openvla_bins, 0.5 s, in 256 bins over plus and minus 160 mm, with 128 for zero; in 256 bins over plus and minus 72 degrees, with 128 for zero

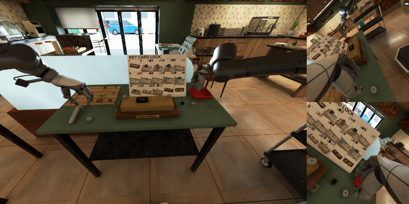R 257 -86 616, -1 79 62, -6 -62 78, 34, tips 14 25 134, 26 76 136, 7 76 135, -11 43 71. L -355 4 512, 0 79 62, -95 18 -24, 35, tips 14 -25 134, 25 -77 135, 7 -76 135, -11 -43 71. Base. Camera 444, 0 -79 -61

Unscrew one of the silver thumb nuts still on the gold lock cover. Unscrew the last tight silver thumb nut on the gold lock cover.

67 124 117 128 156 149 84 128 128 128 128 128 128 128 128 128 128 128 128 170 101 139 128 158 150 87 128 128 128 128 128 128 128 128 128 128 128 128 128 128 128
